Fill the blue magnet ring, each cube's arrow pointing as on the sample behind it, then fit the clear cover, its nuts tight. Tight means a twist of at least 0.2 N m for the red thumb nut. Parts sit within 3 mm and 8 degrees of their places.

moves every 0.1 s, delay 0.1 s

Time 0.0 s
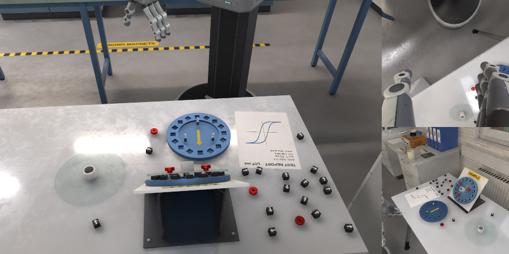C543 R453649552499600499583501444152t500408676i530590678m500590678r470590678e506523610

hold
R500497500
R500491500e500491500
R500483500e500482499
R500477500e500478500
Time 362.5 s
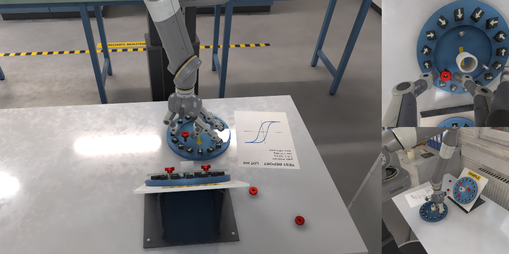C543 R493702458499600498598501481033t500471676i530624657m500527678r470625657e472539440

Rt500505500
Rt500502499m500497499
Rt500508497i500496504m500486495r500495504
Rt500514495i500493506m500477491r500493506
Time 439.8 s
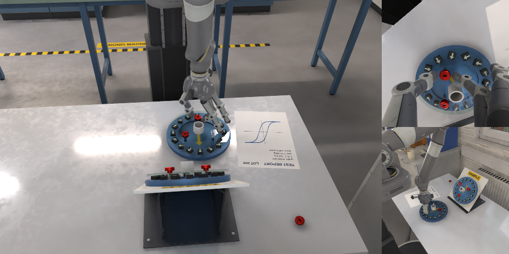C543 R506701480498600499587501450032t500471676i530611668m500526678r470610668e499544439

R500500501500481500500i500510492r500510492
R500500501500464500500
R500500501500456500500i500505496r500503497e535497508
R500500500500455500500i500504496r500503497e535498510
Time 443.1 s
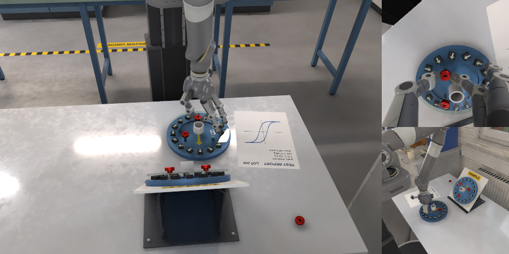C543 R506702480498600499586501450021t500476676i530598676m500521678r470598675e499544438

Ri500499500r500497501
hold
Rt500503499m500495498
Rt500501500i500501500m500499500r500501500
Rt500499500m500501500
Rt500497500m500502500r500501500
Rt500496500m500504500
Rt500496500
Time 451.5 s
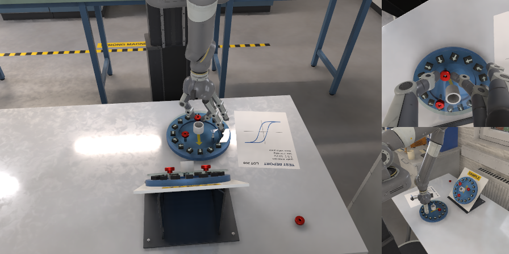C543 R506702480498600499590501457022t500476676i530600674m500521678r470600674e501544439

R500499500
Ri500497501r500497501
Ri500496501r500497501
hold
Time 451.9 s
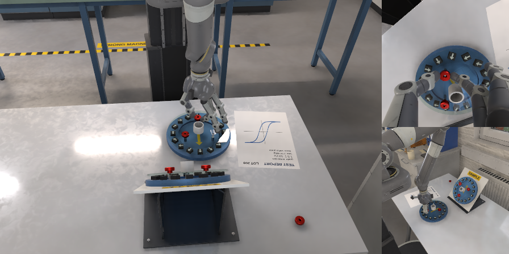C543 R506702480498600499587501450022t500476676i530597675m500521678r470597675e499544438

hold
R499498500
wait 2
Rt500507498m500489496
Rt500502499m500496499
Rt500499500m500501500
Rt500498500m500502500
R500499500t500496500m500503500
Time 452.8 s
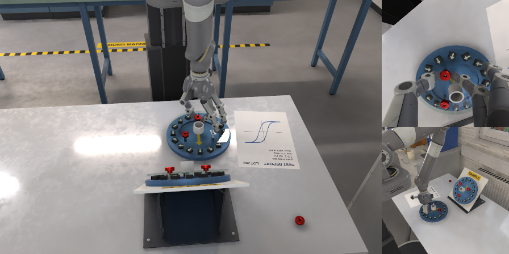C543 R506701480498600499587501450025t500475676i530594676m500523679r470595676e499544438

Rt500496500m500503500
Rt500497500i500504498m500503500r500504498
Ri500516492r500515492
R500500500500497500500i500520489r500517491
R500500500500481500500i500517490r500516490
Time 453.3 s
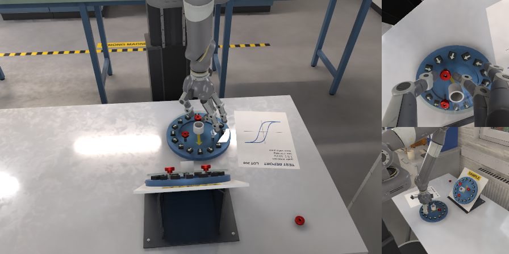C543 R506701480498600499587501450032t500471676i530599674m500526679r470599674e499544439

R500500500500464500500i500516489r500515489
R501500501500457500500r500513490e534497508
R501501500500455501500i500508493e535498510
R500500500500455501500i500503497r500505496e537499512
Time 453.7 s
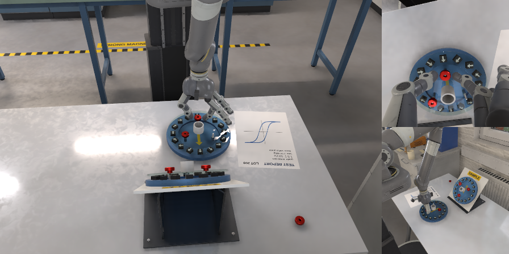C543 R505701480499600498600501494033t500471676i530621660m500527679r470619661e509543441

R500500500500456500500i500502498e537499513
R500500500500456500500e537501514
R499500500500459501500i500501499r500501499e534502515
R499499500500475501500e521501510
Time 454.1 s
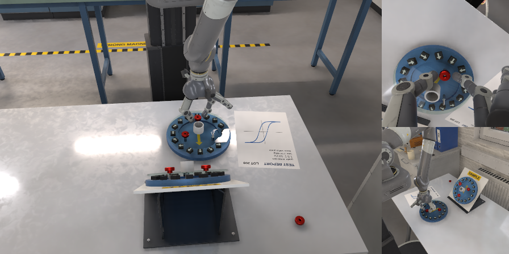C543 R505702480501600498580501559033t500471676i530624657m500527679r470624658e525543446

R500500500e508501504
Re502500501
hold
hold
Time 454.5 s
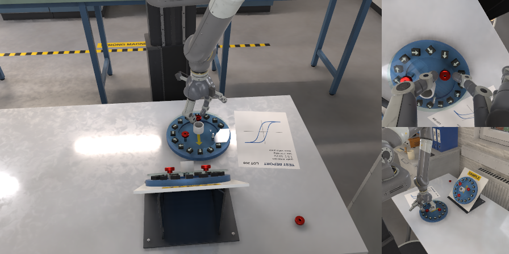C543 R505701479500600498565501576033t500471676i530624657m500527679r470624657e530543449

hold
Rt500505500m500494499
hold
hold
Rm500497499
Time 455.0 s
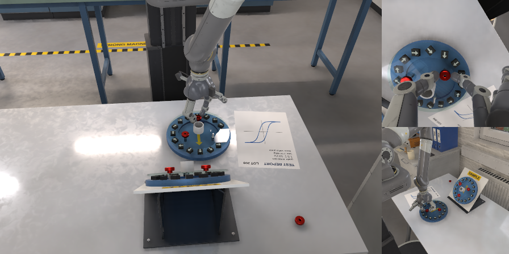C543 R505701479500600498566501575024t500474676i530624657m500522678r470624657e530543449

Rt500508497i500496504m500488496r500496504
Rt500514495i500493506m500479492r500493506
R500500500500510499500t500516494i500493506m500476490r500493506
R500500500500528500500i500492506m500477491r500492506
R500500500500541500500i500492506m500479492r500492506
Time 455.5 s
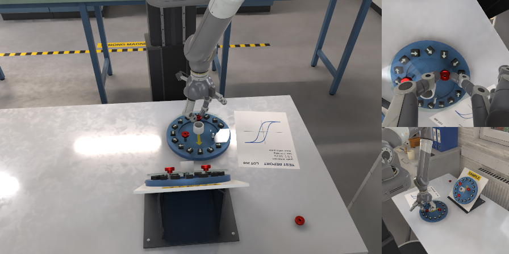C543 R505702479500600498570501571020t500476675i530619662m500520677r470619662e528543448

R499499500500544500500t500513495i500492506m500480492r500492506
R499499500500544500500t500513496i500492505m500481493r500492505
R499499500500545500500t500512496i500492505m500482493r500492505e461501488
R499499500500545500500i500492505m500483493r500492505
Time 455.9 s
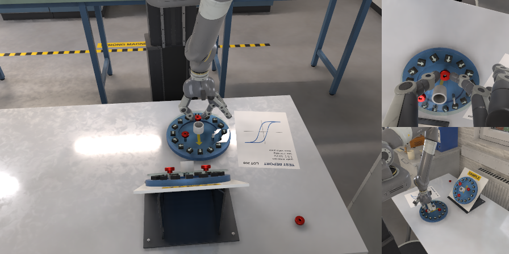C543 R505701480499600498599501514020t500476675i530610668m500520677r470610668e516543443

R499500500500544499500t500511497i500492505m500483494r500492505
R499500500500534499500t500510497i500492504m500484494r500493504
R499500501500516500500i500495502r500496502
R499500501t500509497i500497501m500485495
